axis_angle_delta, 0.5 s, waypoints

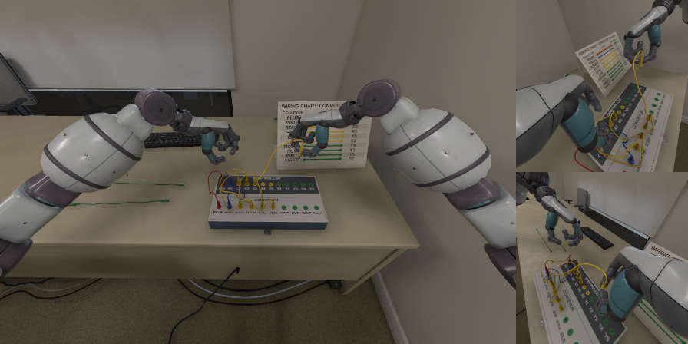R 706 -138 235, -21 30 -93, 80 60 1, 0, tips 24 44 134, 27 69 136, 9 56 79. L 705 100 213, -22 -31 -92, -80 60 -1, 12, tips 24 -35 133, 26 -81 135, 9 -54 93. Base. Head 0 45. Camera 226 0 628, 71 0 -71, 0 -100 0

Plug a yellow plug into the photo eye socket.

right position: 2.7 8.1 -0.4; rotation: -0.01 -0.51 0.86 3.7; thumb: 0.2 1.8 -0.8; index: 0.4 -1.8 -1.2; middle: 0.0 0.0 0.0
left position: 2.3 3.2 -0.2; rotation: 0.27 0.53 0.80 1.9; gripper: 1.2; thumb: 0.0 0.0 0.0; index: 0.0 -0.1 0.0; middle: 0.0 0.0 0.0
base: 0.0 0.0 0.0
